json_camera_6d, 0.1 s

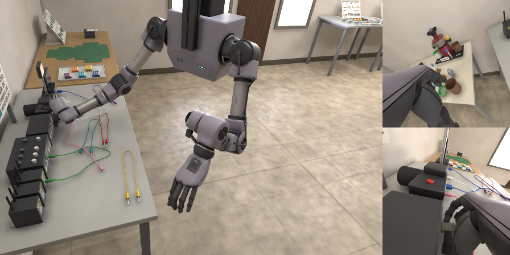R -749 -20 1460, -42 77 48, -10 -56 82, 4, tips 11 33 107, 22 58 109, 5 46 62, -12 44 55, -28 40 51. L -20 203 821, -6 82 57, 60 -43 68, 96, tips 15 12 123, 26 -106 124, 5 -106 125, -16 -106 122, -40 -102 103. Base. Camera 897, 6 -82 -57
{"right": {"position": [-0.749, -0.020, 1.460], "rotation": [-0.902, -0.299, -0.312, -0.097, -0.563, 0.821], "gripper": 0.004, "thumb": [0.011, 0.033, 0.107], "index": [0.022, 0.058, 0.109], "middle": [0.005, 0.046, 0.062], "ring": [-0.012, 0.044, 0.055], "little": [-0.028, 0.040, 0.051]}, "left": {"position": [-0.020, 0.203, 0.821], "rotation": [-0.797, -0.385, 0.465, 0.601, -0.428, 0.675], "gripper": 0.096, "thumb": [0.015, 0.012, 0.123], "index": [0.026, -0.106, 0.124], "middle": [0.005, -0.106, 0.125], "ring": [-0.016, -0.106, 0.122], "little": [-0.040, -0.102, 0.103]}, "base": [0.000, 0.000, 0.000]}

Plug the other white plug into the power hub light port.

{"right": {"position": [-0.755, -0.021, 1.455], "rotation": [-0.900, -0.301, -0.315, -0.100, -0.563, 0.821], "gripper": 0.000, "thumb": [0.018, 0.049, 0.099], "index": [0.021, 0.042, 0.099], "middle": [0.005, 0.046, 0.062], "ring": [-0.012, 0.044, 0.055], "little": [-0.028, 0.040, 0.050]}, "left": {"position": [-0.022, 0.203, 0.819], "rotation": [-0.797, -0.386, 0.465, 0.600, -0.426, 0.677], "gripper": 0.096, "thumb": [0.015, 0.012, 0.123], "index": [0.026, -0.105, 0.124], "middle": [0.005, -0.106, 0.125], "ring": [-0.016, -0.106, 0.122], "little": [-0.040, -0.102, 0.103]}, "base": [0.000, 0.000, 0.000]}
